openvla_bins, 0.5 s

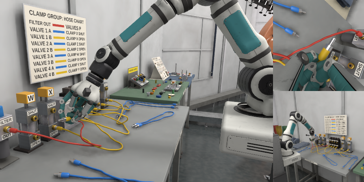R -230 101 714, -51 86 -7, -65 -33 68, 10, tips 0 -6 144, -20 7 93, 15 21 146, 4 6 148, 12 4 125. Base. Camera 393, 1 -98 -22

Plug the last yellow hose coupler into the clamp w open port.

101 140 146 131 125 120 9 128 129 125 128 128 128 128 128 128 128 128 128 128 129 126 128 128 128
